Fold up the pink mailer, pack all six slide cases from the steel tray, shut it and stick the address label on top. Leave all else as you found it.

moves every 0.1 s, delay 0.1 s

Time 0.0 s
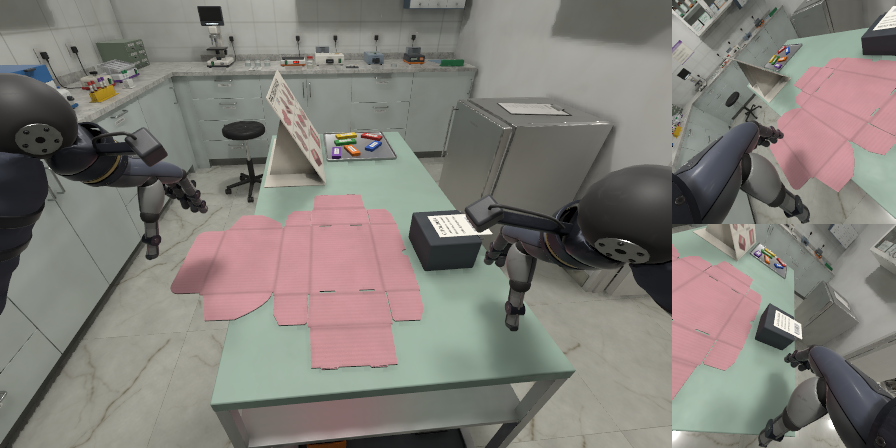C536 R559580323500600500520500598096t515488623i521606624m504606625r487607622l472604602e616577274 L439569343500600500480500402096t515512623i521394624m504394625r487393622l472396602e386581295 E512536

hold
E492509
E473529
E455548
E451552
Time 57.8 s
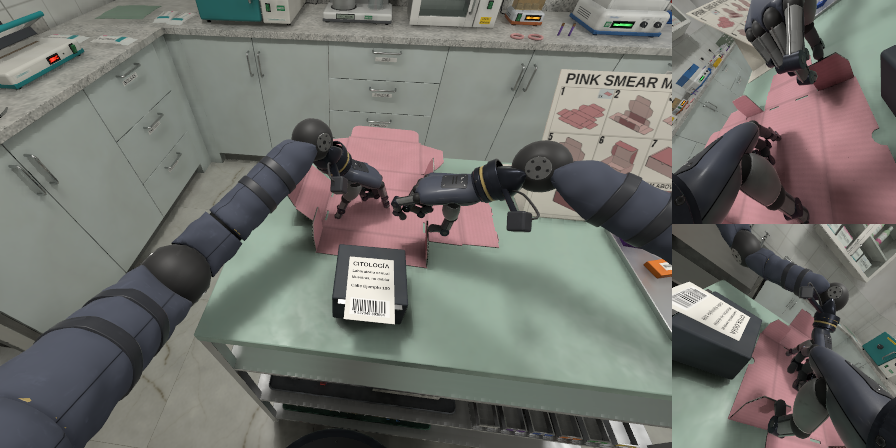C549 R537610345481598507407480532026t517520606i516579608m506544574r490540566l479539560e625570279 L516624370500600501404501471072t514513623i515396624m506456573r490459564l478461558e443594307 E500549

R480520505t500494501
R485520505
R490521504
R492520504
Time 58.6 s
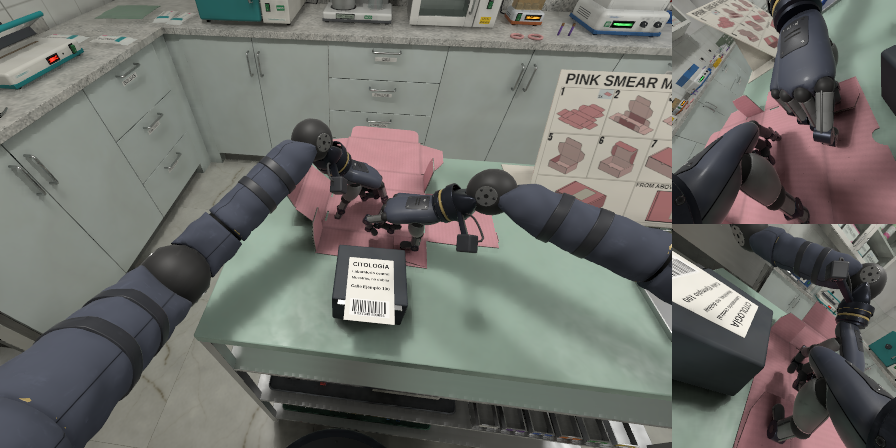C549 R527624346480598507408479532032t516515607i516579608m506544574r490540566l479539560e618577286 L516624370500600501404501471072t515513623i515396624m506456573r490459564l478461558e443594307 E500549

R513468500
R522460501
R530465501t500501500
R538475503
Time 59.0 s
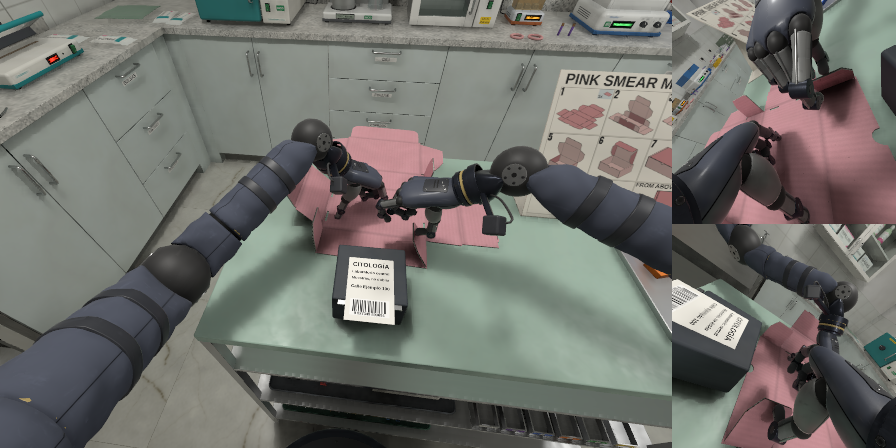C549 R534610346480598507408479532032t516514607i516579608m506544574r490540566l479539560e622572283 L516624370500600501404501471072t515513623i515396624m506456573r490459564l478461558e443594307 E500549

R544484505
R547494509e513489482
R548503512
R547511517
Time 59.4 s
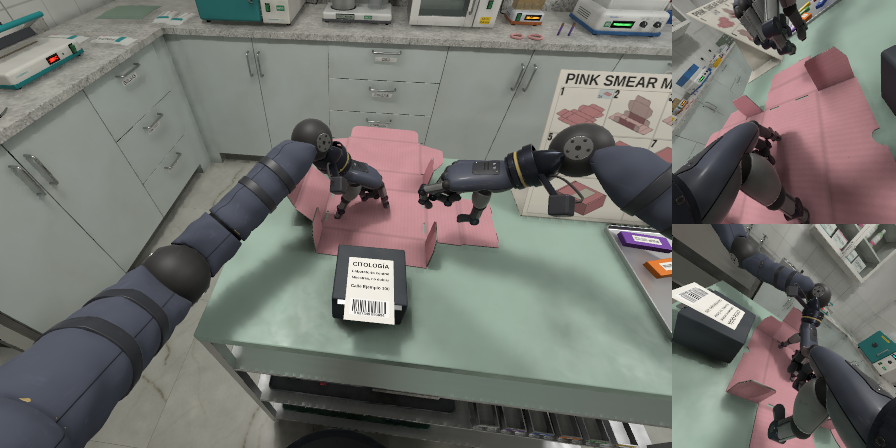C549 R553604347480598507408479532031t516515607i516579608m506544574r490540566l479539560e628567275 L516624370500600501404501471072t515513623i515396624m506456573r490459564l478461558e442594307 E500549

R544517520
R542522521
R541524522
R540524521
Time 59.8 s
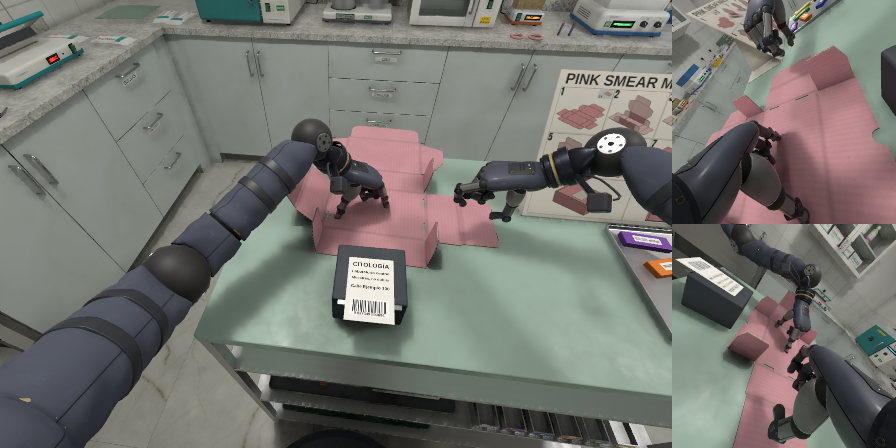C549 R570610354480598507408479532031t516515607i516579608m506544574r490540566l479539560e629569273 L516624370501600501404501471072t515513623i515396624m506456573r490459564l478461558e442594307 E500549

R538524519
R526517513
R511508507
hold
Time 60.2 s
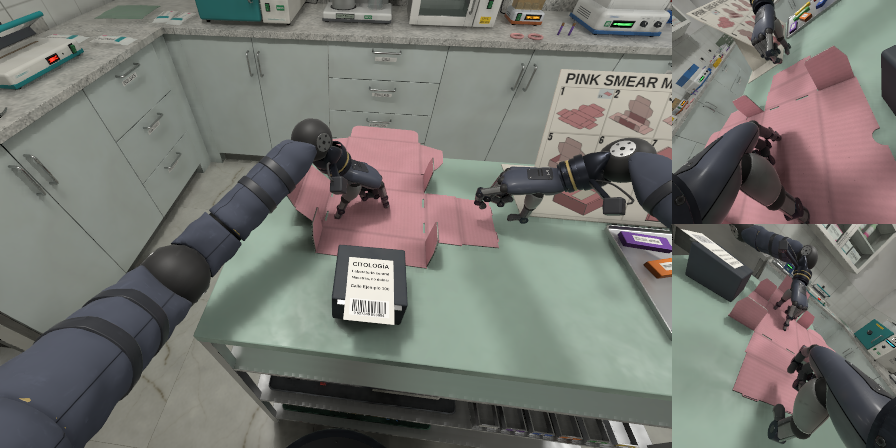C549 R585619361480598507408478532031t516515607i516579608m506544574r490540566l479539560e626572276 L516624370501600501404501471072t515513622i515396624m506456573r490459564l478461558e442594307 E500549

hold
R499509502
R499517502
R500521502e499502499
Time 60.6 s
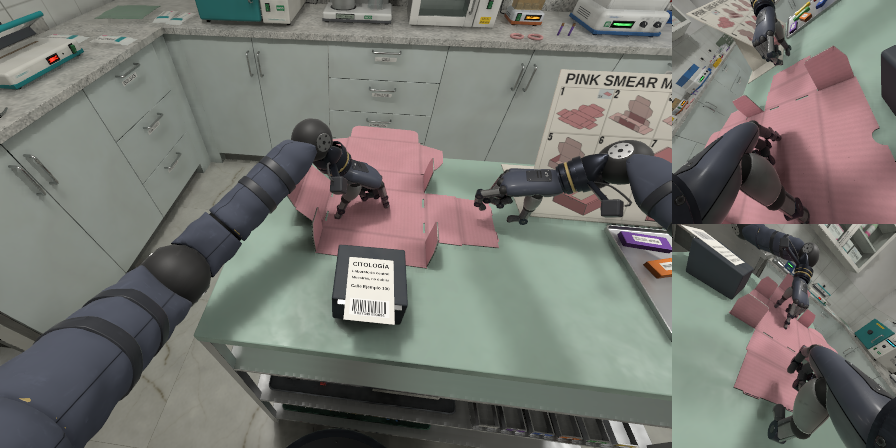C549 R585621361480598507408479532031t516515607i516579608m506544574r490540566l479539560e626573276 L516624370501600501404501471072t515513622i515396624m506456573r490459564l478461558e442594307 E500549

R499518502500501500500e499503502
R494512504e498504502
R489506505
R488504505
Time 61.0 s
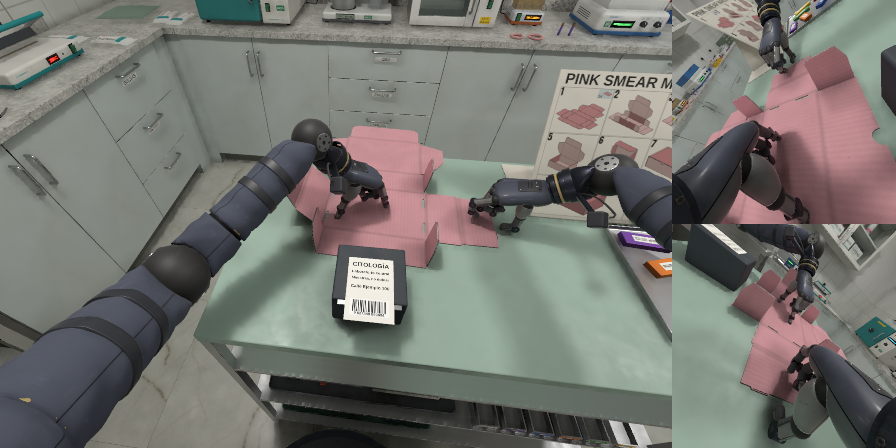C549 R584626361480598507408479533031t515515607i516579608m506544574r490540566l479539560e625574277 L516624370501600501404501471072t515513622i515396624m506456573r490459564l478461558e442594307 E500549

R490503504
R494501503
R496499503
R496494503t501502499
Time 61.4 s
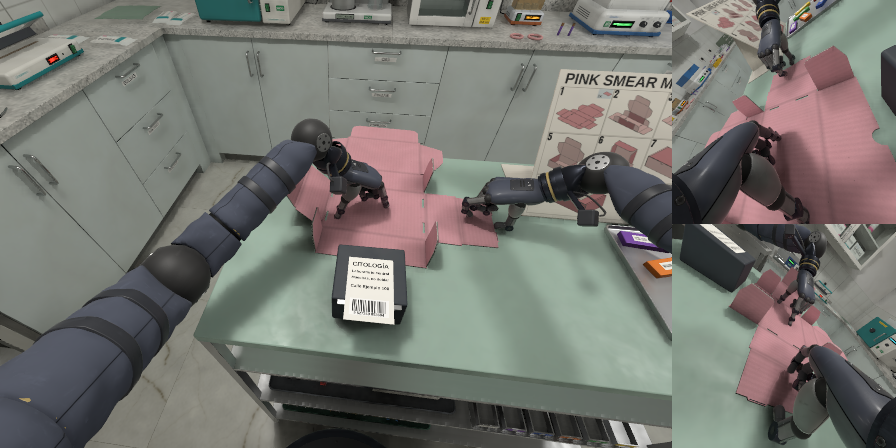C549 R581626362481598507408479533032t515514608i516579608m506544574r490540566l479539560e624575278 L515624370501600501404501471072t515514622i515396624m506456573r490459564l478461558e442594307 E500549

R494488503
R492484503
R489482504t502503499
R484482505t502504498
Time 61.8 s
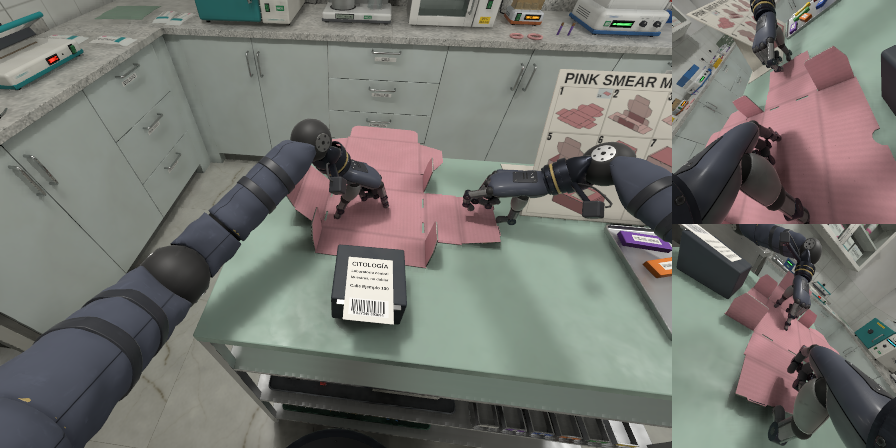C549 R580620362481598508408479533033t515514608i516579608m506544574r490540566l479539560e625573277 L515624370501600501404501471072t514514622i514396624m506456573r490459564l478461558e442594307 E500549

R480482506 L497515501
R476485506
R478490505
R499500502
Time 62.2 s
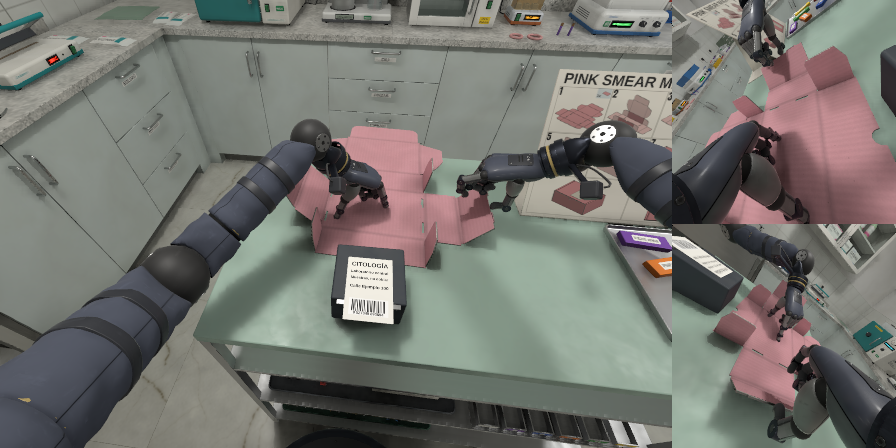C549 R573612364481598508408479533030t516516607i516579608m506544574r490540566l479539560e624571280 L515624370501600501404501471072t514514622i514396624m506456573r490459564l478461558e442594307 E500549

R523509499e505498493
R532517498t500499500 L498515501
R527523498t499498501
R513530500
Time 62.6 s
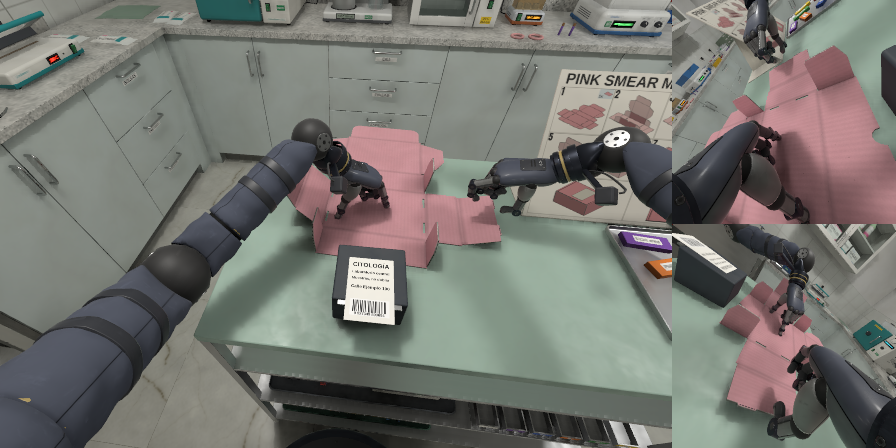C549 R582616362480598507408479533029t517517606i516579608m506544574r490540566l479539560e626570278 L516624370500600501404501471072t515513623i515396624m506456573r490459564l478461558e442594307 E500549

R500531503
R485519505t500499500
R476503506
R477487507
